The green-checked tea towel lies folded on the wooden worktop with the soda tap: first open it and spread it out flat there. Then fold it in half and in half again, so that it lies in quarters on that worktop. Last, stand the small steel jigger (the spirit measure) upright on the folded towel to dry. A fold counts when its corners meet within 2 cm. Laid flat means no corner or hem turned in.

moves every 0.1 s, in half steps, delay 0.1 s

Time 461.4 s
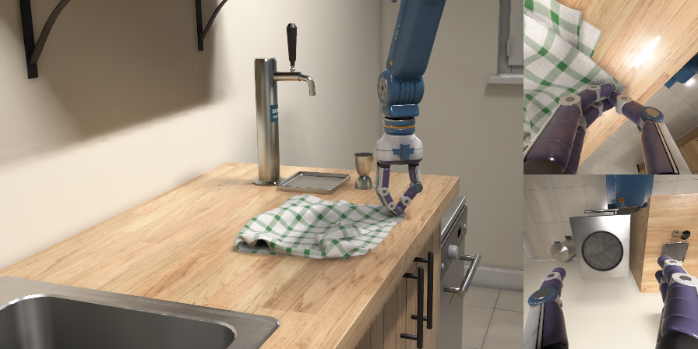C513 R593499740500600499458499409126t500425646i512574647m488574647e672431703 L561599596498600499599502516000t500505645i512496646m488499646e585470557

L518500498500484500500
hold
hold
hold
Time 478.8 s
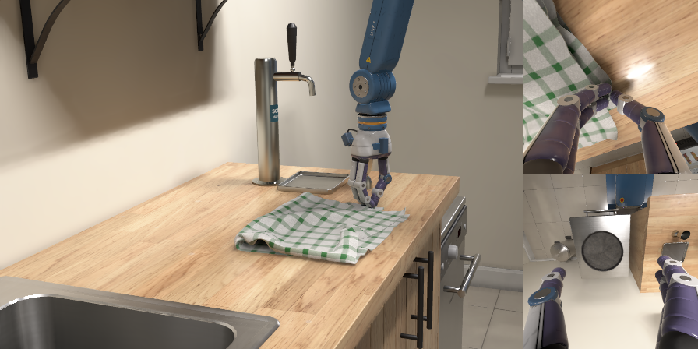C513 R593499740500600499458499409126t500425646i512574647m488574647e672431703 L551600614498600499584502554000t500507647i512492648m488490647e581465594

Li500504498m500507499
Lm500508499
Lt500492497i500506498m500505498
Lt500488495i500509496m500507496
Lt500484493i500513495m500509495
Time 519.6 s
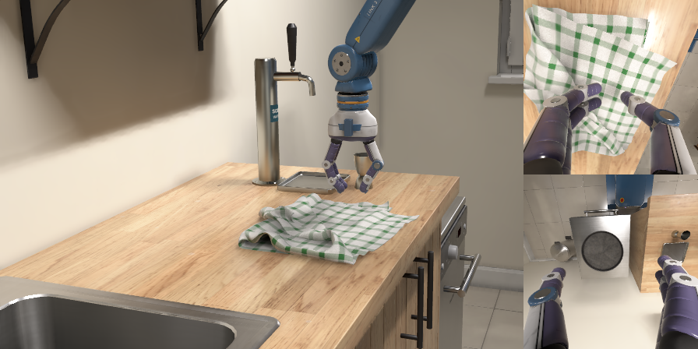C513 R593499740500600499458499409126t500425646i512574647m488574647e672431703 L541586592499600500593501463026t500523646i512479647m488479646e587465559

L598522484499524497500
L586518483499522497500
L572514483497518498500
L546506485497510498500
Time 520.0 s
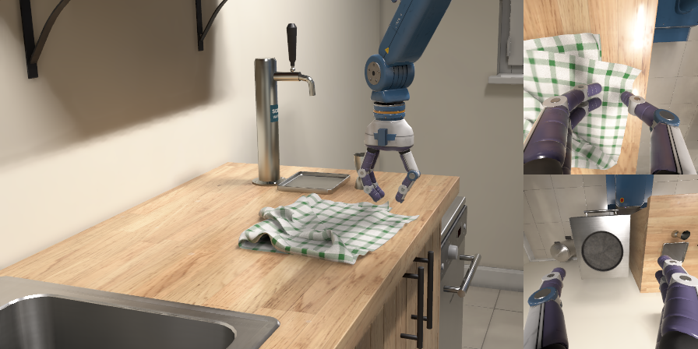C513 R593499740500600499458499409126t500425646i512574647m488574647e672431703 L557591591500600500586500448026t500523646i512479647m488479646e591470546

hold
hold
hold
L516506491500502500500
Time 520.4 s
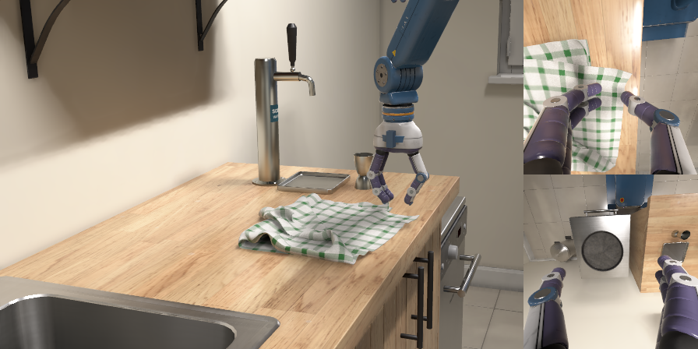C513 R593499740500600499458499409126t500425646i512574647m488574647e672431703 L560592591500600499584499446026t500523646i512479647m488479646e592472544

L521516495502506501500
L523522498502508501500
L522524500502506501500
L518524498502504501500
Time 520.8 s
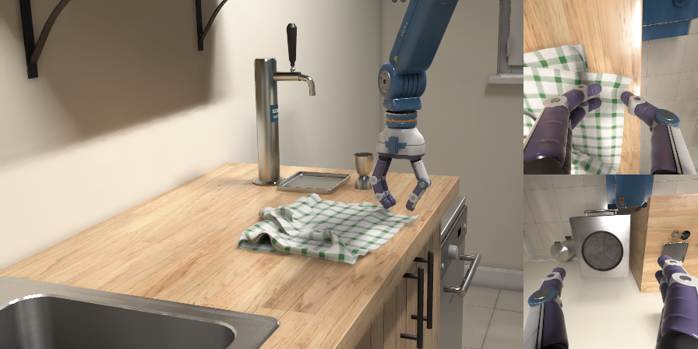C513 R593499740500600499458499409126t500425646i512574647m488574647e672431703 L562596593499600500582501443026t500523646i512479647m488479646e590472547

L514520493
L512516489
L512512489
hold
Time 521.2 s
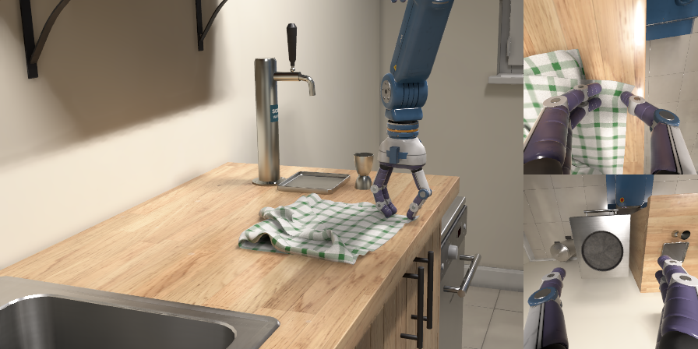C513 R593499740500600499458499409126t500425646i512574647m488574647e672431703 L562600593498600501581502442026t500522645i512479647m488479646e587473551

hold
hold
Lt500496500i500505500m500505500
hold
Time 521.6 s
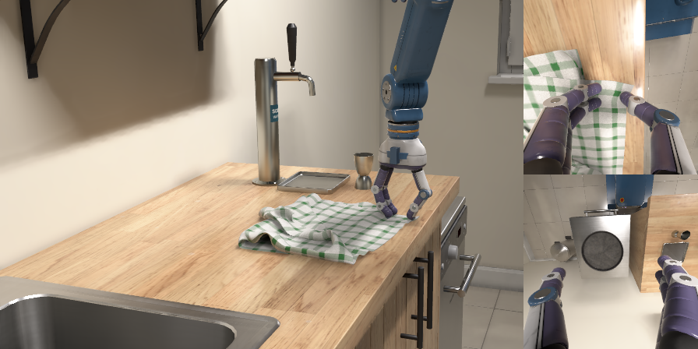C513 R594499740500600499458499409126t500425646i512574647m488574647e672431703 L562600593498600501581502442025t500522645i512479647m488479646e586473552

Li500505500
L508504491t500496500i500505500m500505500
Lt500496500i500505500m500505500
L508504491i500505500
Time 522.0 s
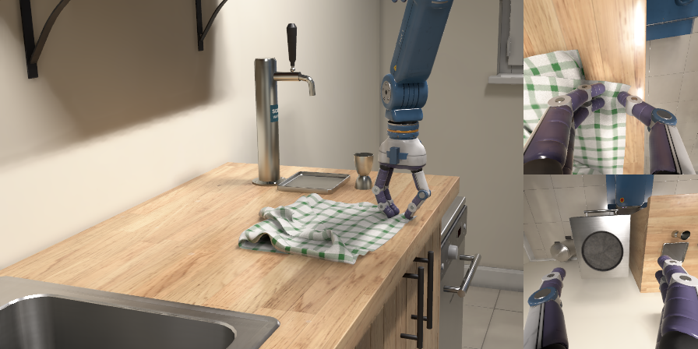C513 R594499740500600499458499409126t500425646i512574647m488574647e672431703 L562600594498600501581502442015t500517645i512485647m488485646e586473552

L508504491t500496500i500505500m500504500
Li500505500m500504501
L509504490t500496501i500505500m500504501
Lt500496501i500505500m500504501
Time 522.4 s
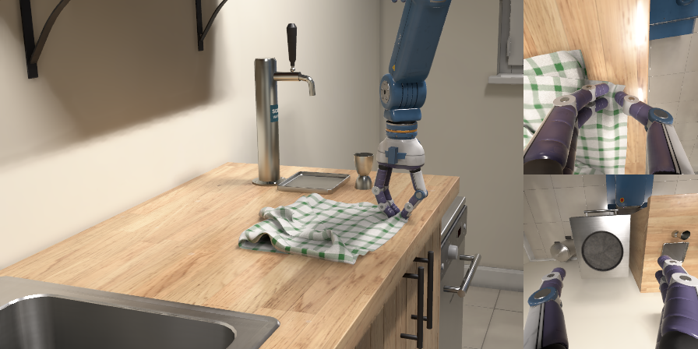C513 R594499740500600499458499409126t500425646i512574647m488574647e672431703 L561600594498600501581502442007t500514645i512490647m488490646e586472553

L512504489501500498500t500496500i500505500m500505500
Lt500495500i500505500m500506500
Lt500495500i500506500m500506500
Lt500499499i500502499m500502499
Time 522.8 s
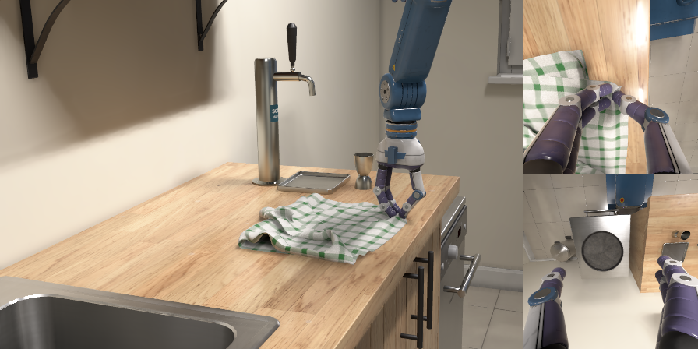C513 R594499740500600499458499409126t500425646i512574647m488574647e672431703 L561600594498600502581503441000t500511646i512494647m488493647e586472553

L512506489t500491496i500508497m500507497
Lt500484493i500513494m500513494
Lt500480491i500516493m500516493
hold
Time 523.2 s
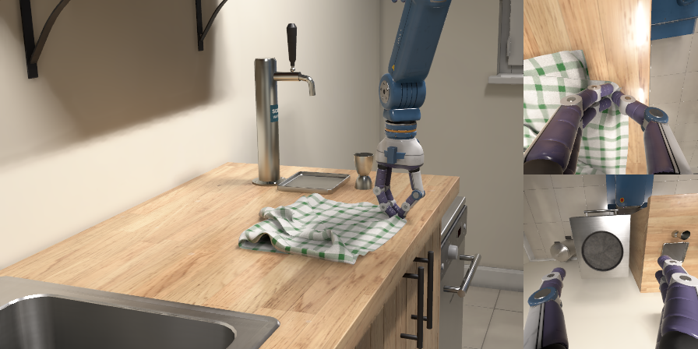C513 R594499740500600499458499409126t500425646i512574647m488574647e672431703 L561600594498600502581503441000t500509645i512496647m488495647e586472553

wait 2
L513500487
L512494489
L509486490
L507478490i500515492
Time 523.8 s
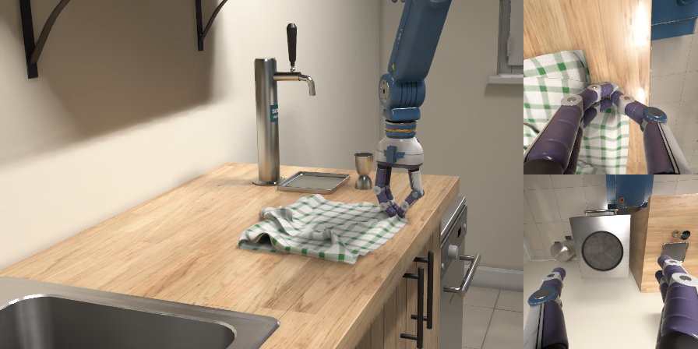C513 R593499740500600499458499409126t500425646i512574647m488574647e672431703 L561600594498600502581503441000t500508645i512496647m488495647e586472552

L503472492
L502470494
L500472493
L500478493
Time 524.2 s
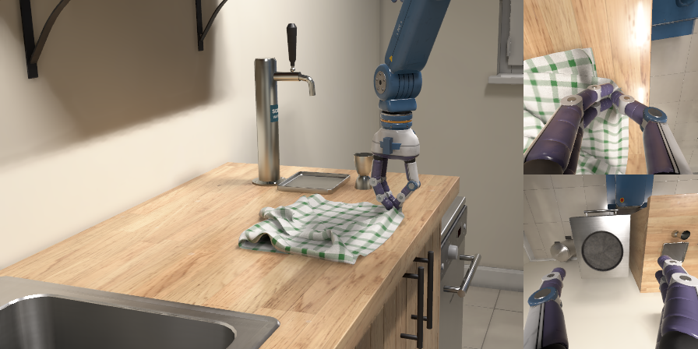C513 R593499740500600499458499409126t500425646i512574647m488574647e672431703 L559595595498600502581503441000t500508645i512496647m488496647e588470551

hold
L509494490
hold
hold
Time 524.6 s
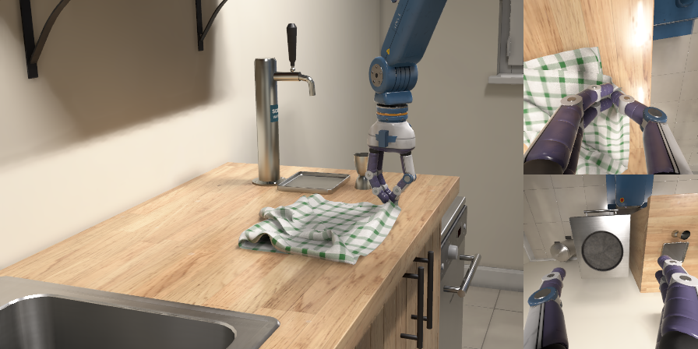C513 R593499740500600499458499409126t500425646i512574647m488574647e672431703 L557592596498600502581503441000t500508645i512496647m488496647e589468552

L497488491498498499500
L479476495498494499500
L463466501498492499500
L452460504498490499500
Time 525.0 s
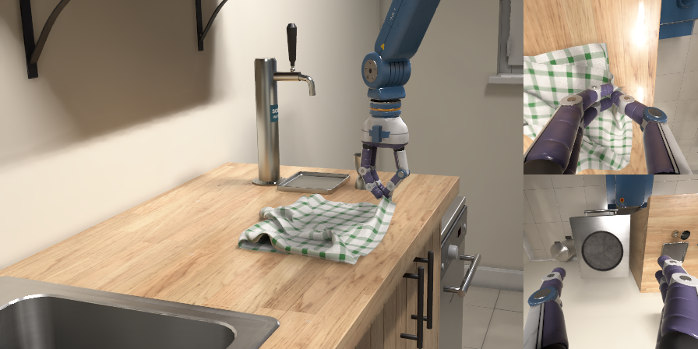C513 R593499740500600499458499409126t500425646i512574647m488574647e672431703 L553589596498600501583502444000t500508645i512496647m488496647e589466554

L448458506498490499500
L445458506499490497500
L443462505499488497500
L439464505498488499500
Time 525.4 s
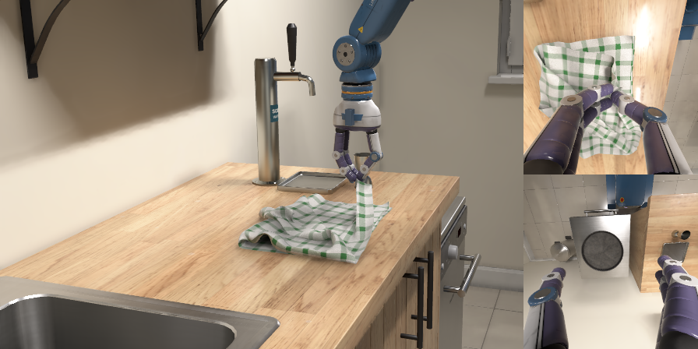C513 R593499740500600499458499409126t500425646i512574647m488574647e672431703 L540581599500600500586500449000t500508645i512496647m488496647e588460565

L436470505500486500500t500483491
L436476505502486501500
L439480505500486500500
L442486504499486502500
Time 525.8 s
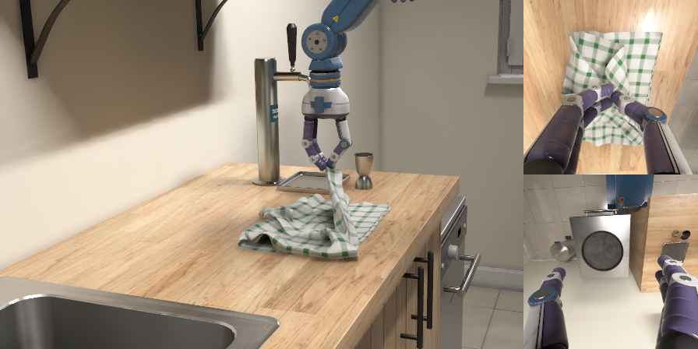C513 R593499740500600499458499409126t500425646i512574647m488574647e672431703 L525575602500600500591500458000t500508645i512496647m488496647e585461574

L446494505499486502500
L453504505499488502500
L466516508500490500500
L481524511
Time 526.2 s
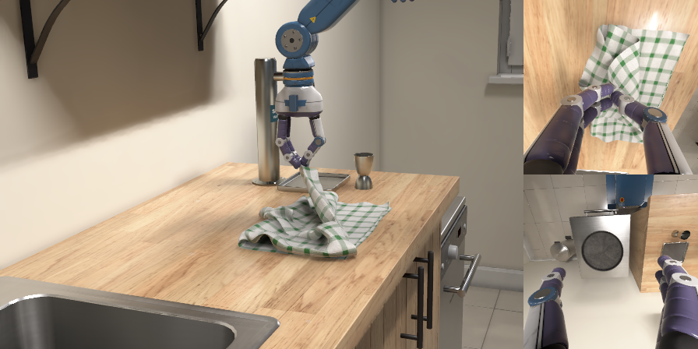C513 R593499740500600499458499409126t500425646i512574647m488574647e672431703 L513575604500600500594500466000t500508645i512496647m488496647e581466582

L492532512501496503500
L503536514
L510536514
L514534514499500502500
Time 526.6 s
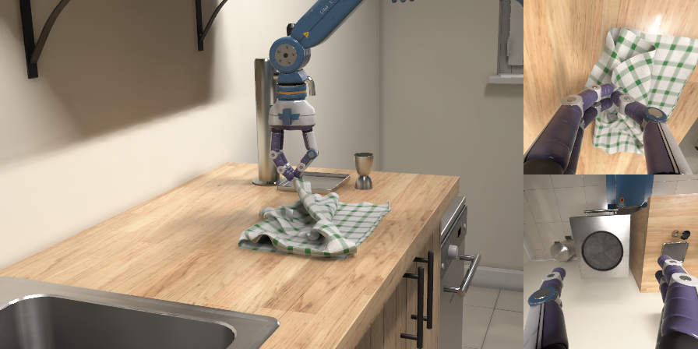C513 R593499740500600499458499409126t500425646i512574647m488574647e672431703 L511583608500600500595500468000t500508645i512496647m488496647e577472588

L528528509500502500500
L540520505500502500500
L550512500499504502500
L559508499499504502500
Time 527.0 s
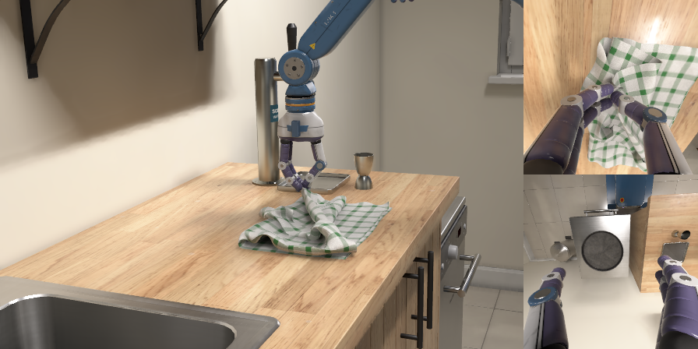C513 R593499740500600499458499409126t500425646i512574647m488574647e672431703 L516589611500600500594500466000t500508645i512496647m488496647e577473591

L564506495500504500500
L563506492500504500500
L562506491498504499500
L564508488498504499500
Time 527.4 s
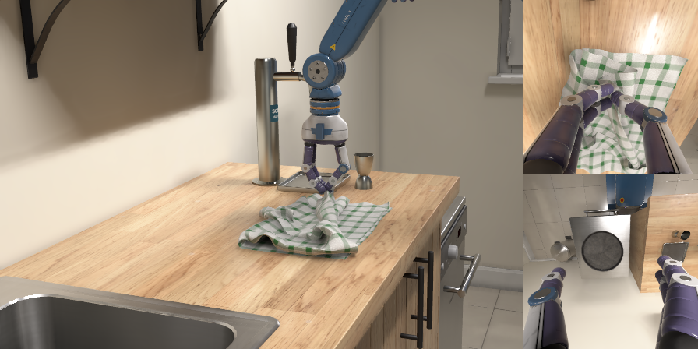C513 R593499740500600499458499409126t500425646i512574647m488574647e672431703 L529591611499600501593501463000t500508645i512496647m488496647e579468589

L562506486498504499500
L564508488498504499500
L557508488498504499500
L554510488
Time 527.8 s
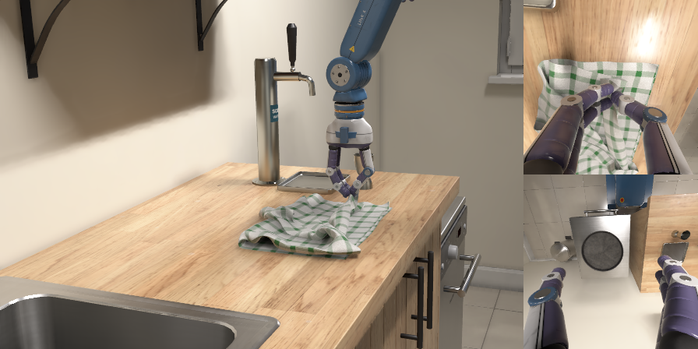C513 R593499740500600499458499409126t500425646i512574647m488574647e672431703 L541593610500600500591500460000t500508645i512496647m488496647e582464586

L544508489498502499500
L534508489
L524504490
hold
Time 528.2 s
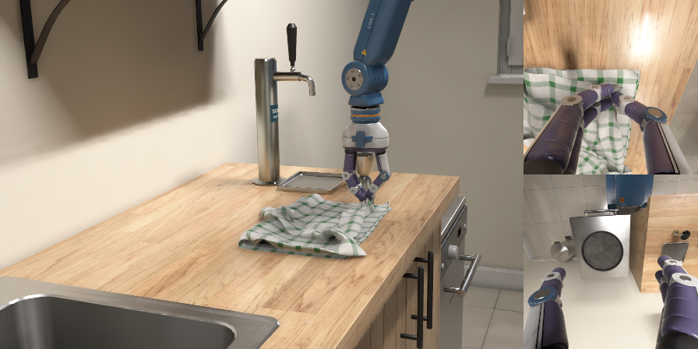C513 R593499740500600499458499409126t500425646i512574647m488574647e672431703 L548595610500600500591500458000t500508645i512496647m488496647e582463585

hold
hold
hold
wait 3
L513500487503496502500
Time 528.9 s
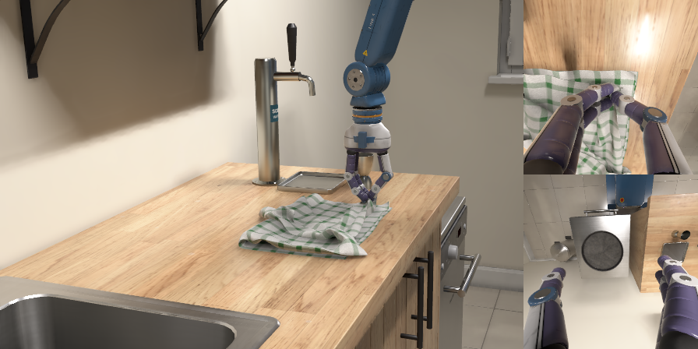C513 R593499740500600499458499409126t500425646i512574647m488574647e672431703 L549595610501600500591499458000t500508645i512496647m488496647e582463585

L522502488507494504500
L530506484508492506500
L534508485507492507500
L534510485508494506500
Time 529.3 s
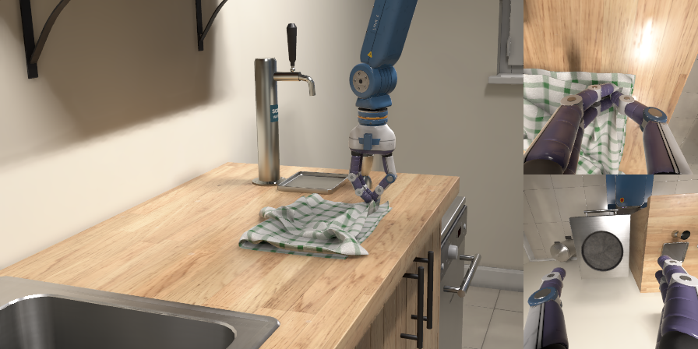C513 R593499740500600499458499409126t500425646i512574647m488574647e672431703 L551596610498600504592503461000t500508645i512496647m488496647e582464581

L533510486507498504500
L529512486
L524510485
hold
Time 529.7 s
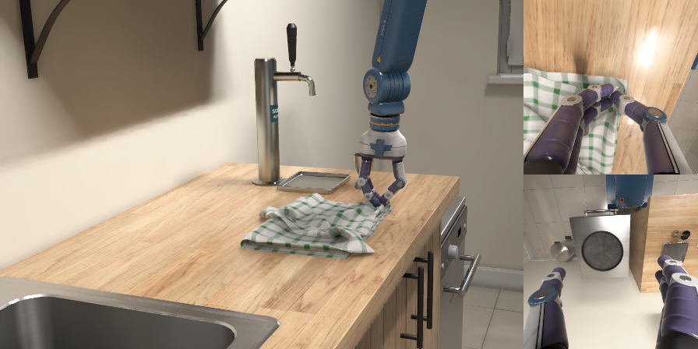C513 R593499740500600499458499409126t500425646i512574647m488574647e672431703 L555598610496599510594507466000t500508645i512496647m488496647e582465576

hold
hold
L516502487
hold
L516498487
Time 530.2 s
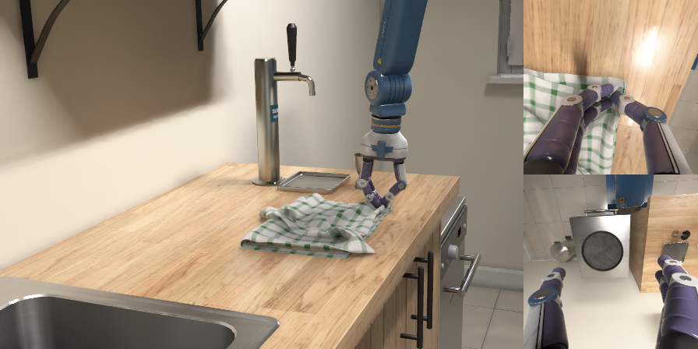C513 R593499740500600499458499409126t500425646i512574647m488574647e672431703 L555599610496599509594507466000t500508645i512496647m488496647e582466576

L518494488
L521496490
L523498491499502502500
L523502491
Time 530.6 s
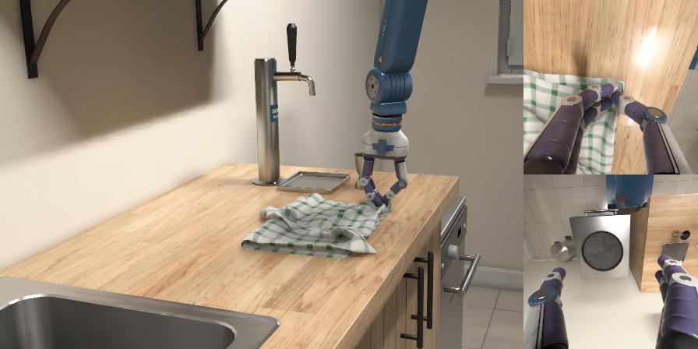C513 R593499740500600499458499409126t500425646i512574647m488574647e672431703 L556598610496599509594507466000t500508645i512496647m488496647e582465576

L522504493
L519508489
L518508488
L517506485
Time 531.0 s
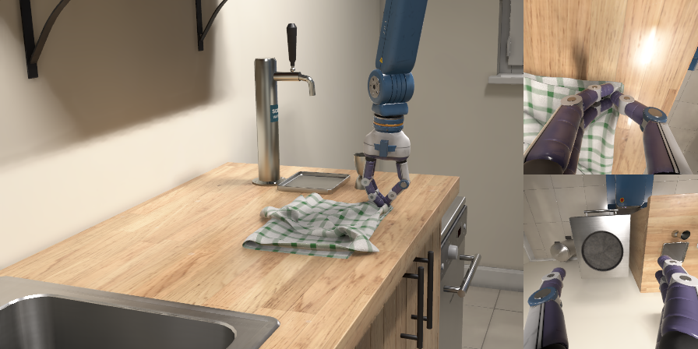C513 R593499740500600499458499409126t500425646i512574647m488574647e672431703 L557599611496600509594507466000t500508645i512496647m488496647e582465579

hold
hold
L516504487
hold
hold
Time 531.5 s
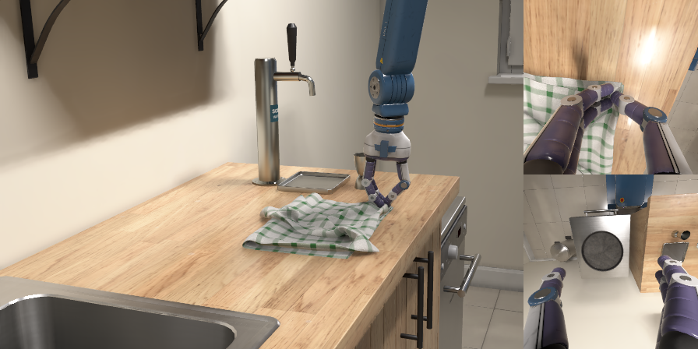C513 R594499740500600499458499409126t500425646i512574647m488574647e672431703 L557599611496599509594507466000t500508645i512496647m488496646e582465579

Li500514493m500513494
Lt500492495i500505496m500504497
L517506485t500508499i500489499m500488500
Lt500520500i500480499m500483500
L516504487t500522501i500476500m500479501
Lt500516501i500483501m500482501
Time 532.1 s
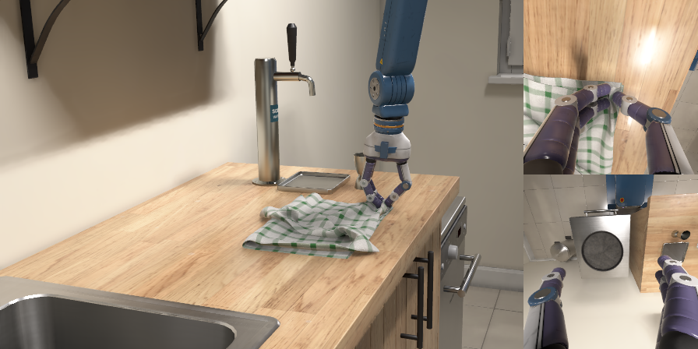C513 R593499740500600499458499409126t500425646i512574647m488574647e672431703 L557600611496600509594507466009t500514644i512489646m488489646e581465579

Lt500506500m500489500
Lt500501500m500495500
Li500499500
hold
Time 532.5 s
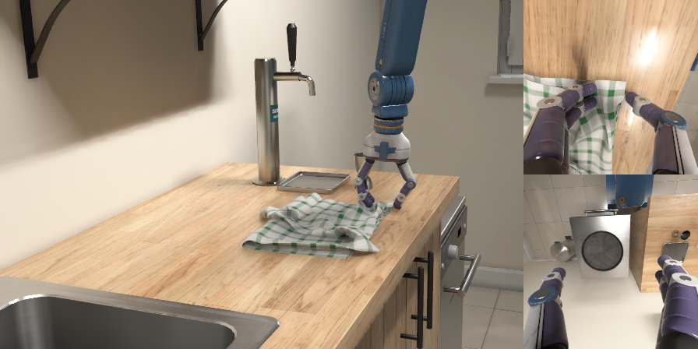C513 R593499740500600499458499409126t500425646i512574647m488574647e672431703 L557600611496599509594507466040t500529645i512472647m488472646e581465579

L514500486
L513500487
L511500488
L511500488
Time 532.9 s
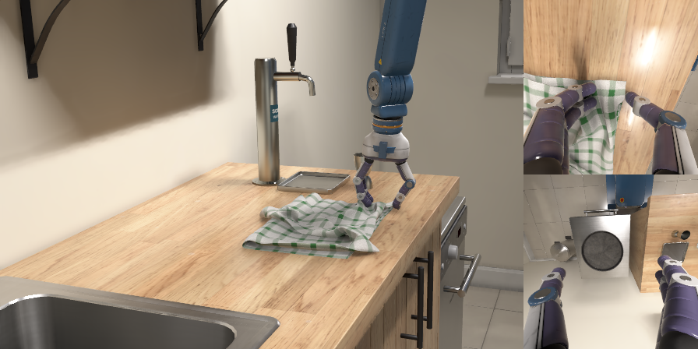C513 R593499740500600499458499409126t500425646i512574647m488574647e672431703 L556600611496599509594507466040t500529645i512472647m488472646e581465579

L511500488
L511500488
L509500487
L509498487
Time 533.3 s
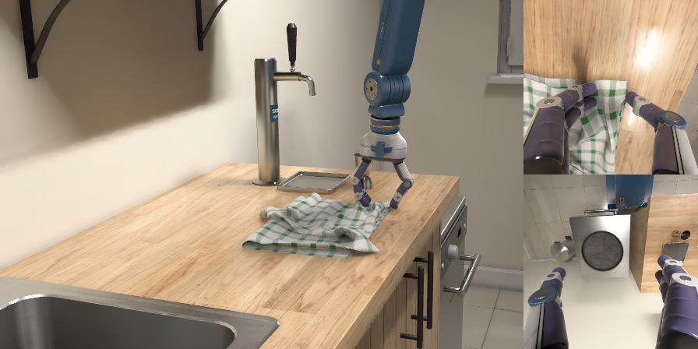C513 R593499740500600499458499409126t500425646i512574647m488574647e672431703 L555600612496599509594507466040t500529645i512472647m488472646e581465581

L509498487
L509498487
L509498487
L508498488
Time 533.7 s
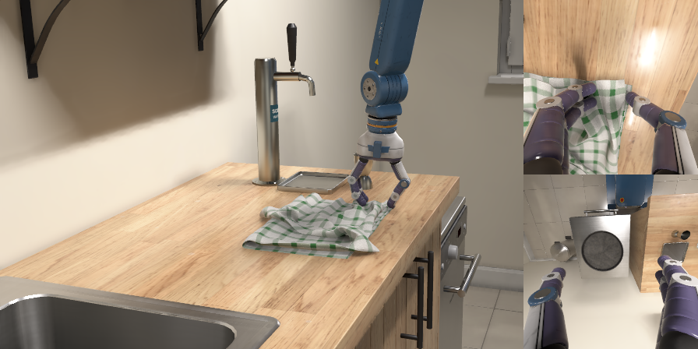C513 R593499740500600499458499409126t500425646i512574647m488574647e672431703 L554599612496599509594507466040t500529645i512472647m488472646e581465581

L508498488
L506498487
L507498486
hold
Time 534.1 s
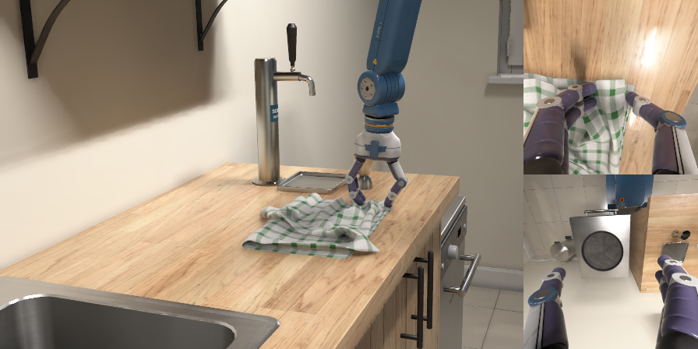C513 R593499740500600499458499409126t500425646i512574647m488574647e672431703 L552599613496599509594507466040t500529645i512472647m488472646e581465582

hold
hold
L512488486
L512476486499502502500
L512466486
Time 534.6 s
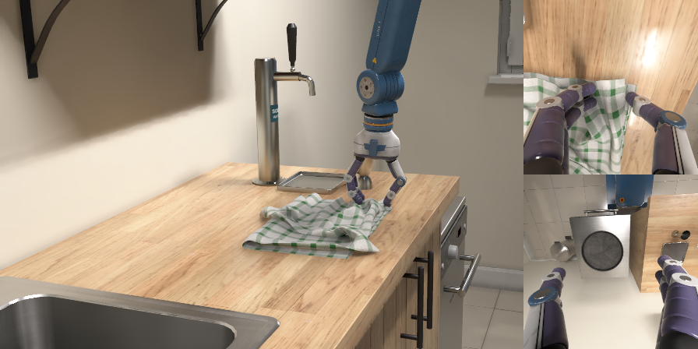C513 R593499740500600499458499409126t500425646i512574647m488574647e672431703 L552598613496599509594507466040t500529645i512472647m488472646e581465582

L513462485499500502500
L512464486
L512470486
L510482485
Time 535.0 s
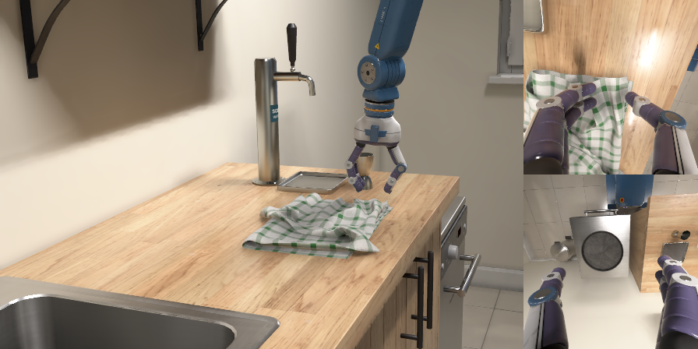C513 R593499740500600499458499409126t500425646i512574647m488574647e672431703 L552591613495599510594508467040t500529645i512472647m488472647e585460578

hold
hold
hold
hold
L518500483493500493500
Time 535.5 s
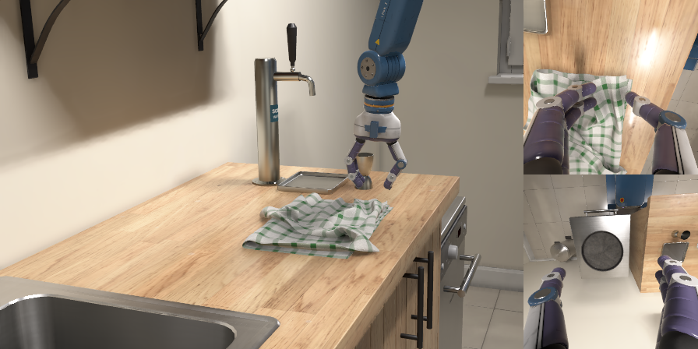C513 R593499740500600499458499409126t500425646i512574647m488574647e672431703 L552589613495599510594508466040t500529645i512472647m488472647e586459577

L529504479485500483500
L536506479481500478500
L537510481481500475500
L527514485485500483500
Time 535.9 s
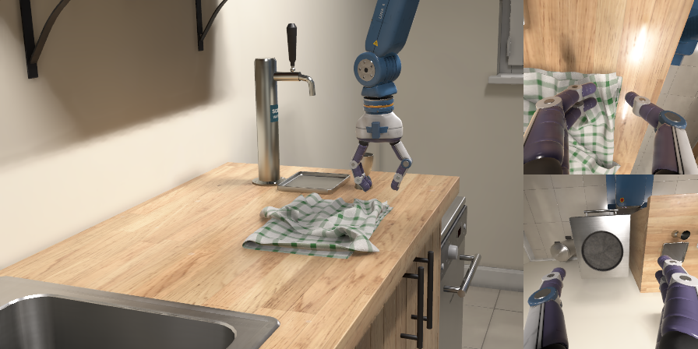C513 R593499740500600499458499409126t500425646i512574647m488574647e672431703 L556590611505600501594495466040t500529645i512472647m488472647e585459583

L518520488492500490500
L509524490
L505524489
L504522491
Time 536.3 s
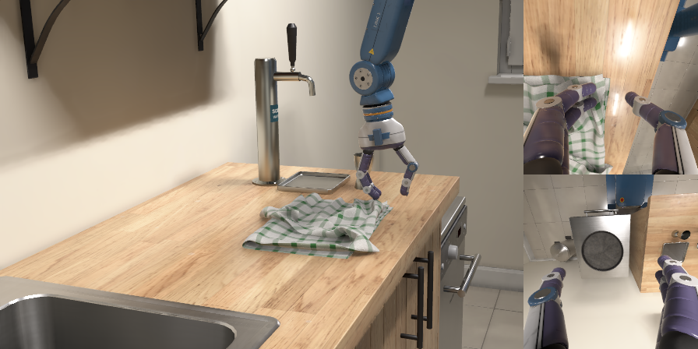C513 R593499740500600499458499409126t500425646i512574647m488574647e672431703 L560595610514599495593485466040t500529645i512472647m488472647e583462589

L503518492
L504510493
hold
hold
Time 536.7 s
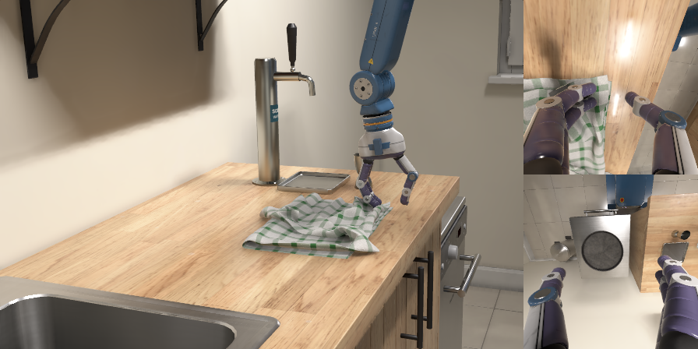C513 R593499740500600499458499409126t500425646i512574647m488574647e672431703 L560599609514599495593485466040t500529645i512472646m488472646e581465590

hold
hold
L508500488
L511500483
L515498481
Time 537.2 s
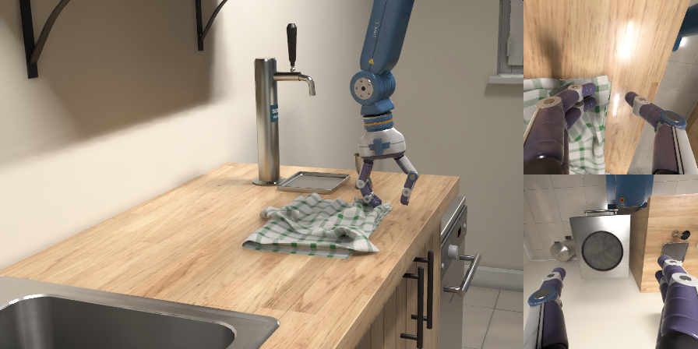C513 R593499740500600499458499409126t500425646i512574647m488574647e672431703 L560599609514599495593485466040t500529645i512472646m488472646e581465590

L516498480
L512494482
L508486484
L503470488
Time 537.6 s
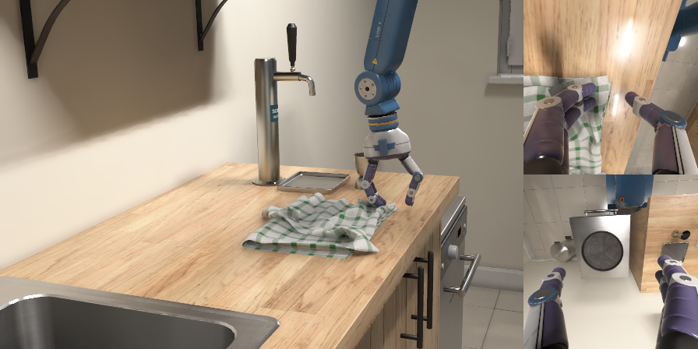C513 R593499740500600499458499409126t500425646i512574647m488574647e672431703 L562598607514599496593485466040t500529645i512472646m488472647e581465587

L499456490
L499450490
L499456490498498499500
L501472491
